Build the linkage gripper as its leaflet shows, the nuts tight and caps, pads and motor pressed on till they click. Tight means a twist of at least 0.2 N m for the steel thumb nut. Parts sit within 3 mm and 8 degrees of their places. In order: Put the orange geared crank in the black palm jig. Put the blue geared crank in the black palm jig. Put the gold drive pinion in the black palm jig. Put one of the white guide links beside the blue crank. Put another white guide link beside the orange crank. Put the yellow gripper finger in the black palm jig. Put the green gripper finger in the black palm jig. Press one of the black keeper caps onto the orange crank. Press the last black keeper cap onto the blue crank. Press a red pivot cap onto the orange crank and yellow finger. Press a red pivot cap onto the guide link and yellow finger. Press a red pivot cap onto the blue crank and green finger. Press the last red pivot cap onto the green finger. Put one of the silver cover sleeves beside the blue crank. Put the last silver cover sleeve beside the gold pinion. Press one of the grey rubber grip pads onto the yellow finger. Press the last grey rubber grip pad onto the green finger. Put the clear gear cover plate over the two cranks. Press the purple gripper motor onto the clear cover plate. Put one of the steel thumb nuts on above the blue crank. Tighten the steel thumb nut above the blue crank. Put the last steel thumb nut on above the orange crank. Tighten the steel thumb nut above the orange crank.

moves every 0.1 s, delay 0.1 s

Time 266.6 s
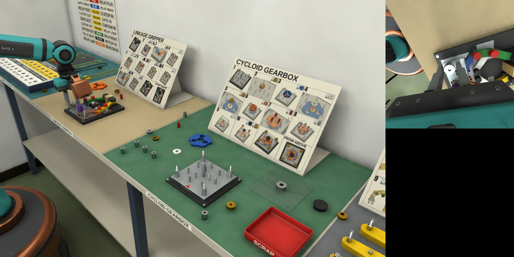C529 R364652572500600500562500578030

R499499499500428500500
R499499499500427500500
R499499499500427500500
R499499499501427500500
R499499499501428500500
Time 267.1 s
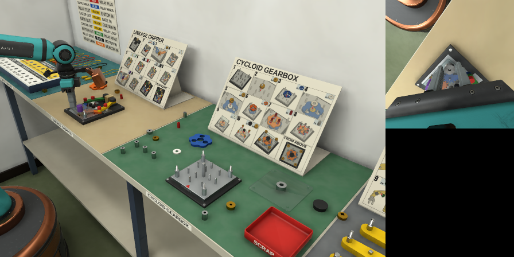C529 R364652572500600499463501593030

R500499499501428500500
R500499499500428500500
R500499500500428500500
R499499500500428500500
R499499500500428500500
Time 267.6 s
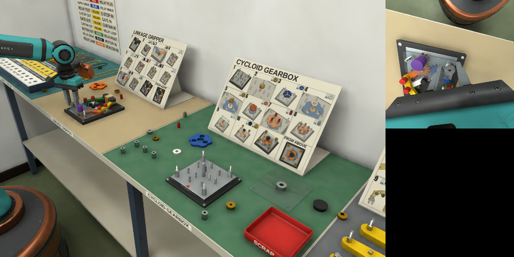C529 R364652572500600500401500515030

R499499499500427500500
R500499499500427500500
R500499499500427501500
R499499499500428501500
R499499499499429500500
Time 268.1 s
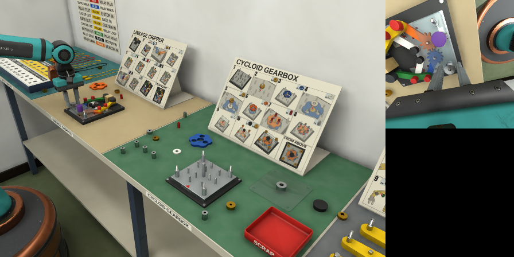C529 R364652572500600500438501422030

R499499499499439500500
R499499500499452500500
R500499500500471500500
R500499500500485500500
hold
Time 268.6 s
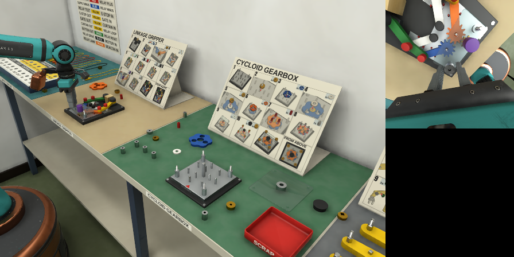C529 R364652572500600500506500400030

R499499499
hold
hold
R499499499500523500470
R499499499500546500500
R499499500500564500500
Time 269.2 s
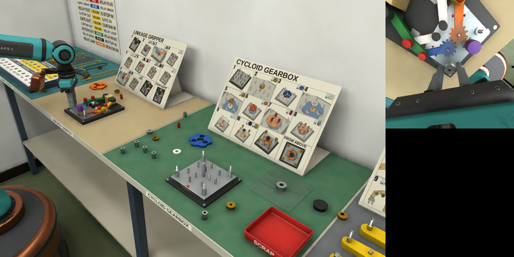C529 R364652572500600500498500400024

R499499499500570500500
R499499499500571500500
R499499499500571500500
R499499499500571500500
R499499499500570500500
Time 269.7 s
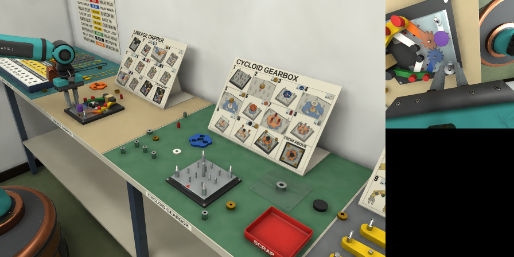C529 R364652572500600500415500448023

R499499499500570500500
R499499499500570500500
R499499499500571500500
R499499499500571500500
R499499499500571500500
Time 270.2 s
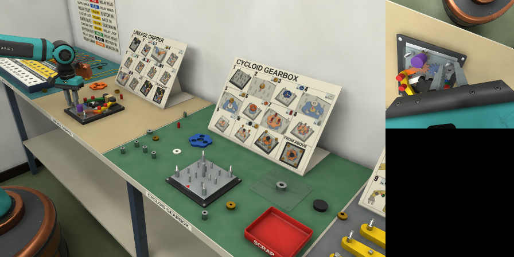C529 R364652572500600500411500545023

R499499499500570500500
R500499499500570500500
R500499499500570500500
R500499499500571500500
R500499499500571500500
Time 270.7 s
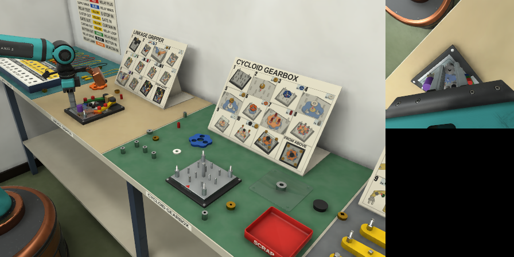C529 R364652572500600500491500600023

R499499499500571500500
R499499499500570500500
R499499499500569500500
R499499499499559500500
R499499499499546500500
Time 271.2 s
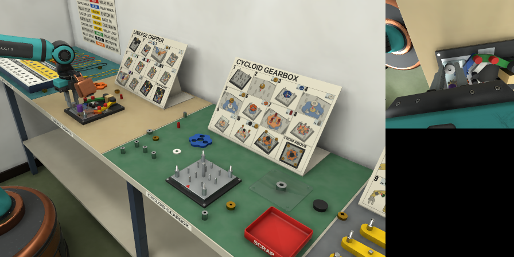C529 R364652572500600501579499561024

R499499499499528500500
R499499499500514500500
hold
hold
hold
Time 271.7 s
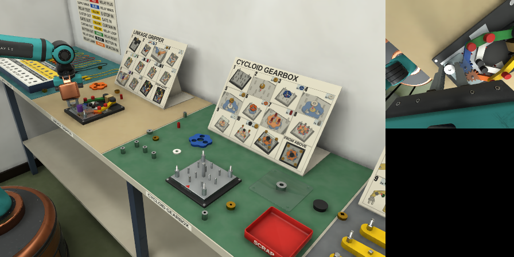C529 R364652572500600500595500533023

R499499500500509500500
R499499500500517500500
R499499500500517500500
hold
hold
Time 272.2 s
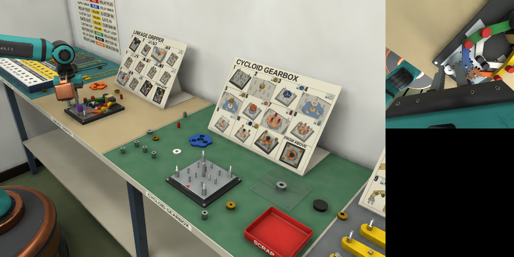C529 R364652572500600500598500518023

hold
hold
R500499499500509500500
R500499499500516500500
R500499499500517500500
hold
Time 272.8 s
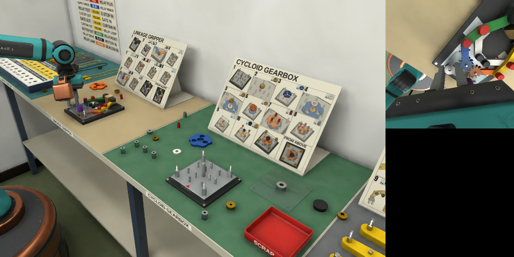C529 R364652572500600500600500508023

hold
hold
hold
R499499499501501500515
R499499499501501500505
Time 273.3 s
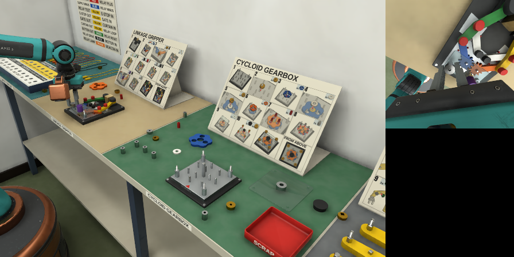C529 R364652572500600500600500502023

hold
hold
R500497500
R500493500
R499486500
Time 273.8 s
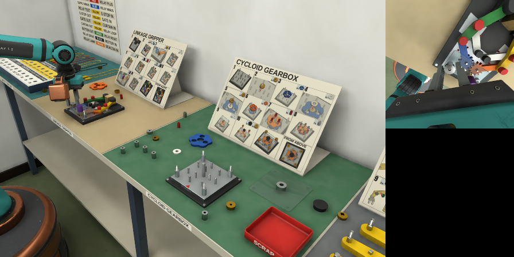C529 R364652572500600500600500501028

R499479499
R506477496500496500500
R518479490500490500500
R534485482500481500500
R550490474500473500500
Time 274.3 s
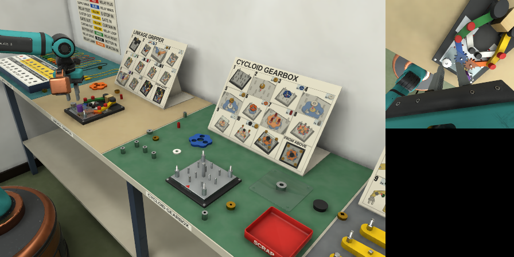C529 R369644570500600501599500510028

R561494468500466500500
R568497464499463499500
R571499463499461499500
R572499462499461499500
R572499462500460499500
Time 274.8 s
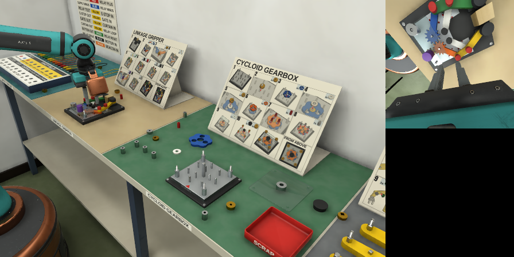C529 R396643556499600500581500558028

R572499462500460499500
R571499462500461499500
R570499463500461499500
R568499464500462499500
R564499466500464498500
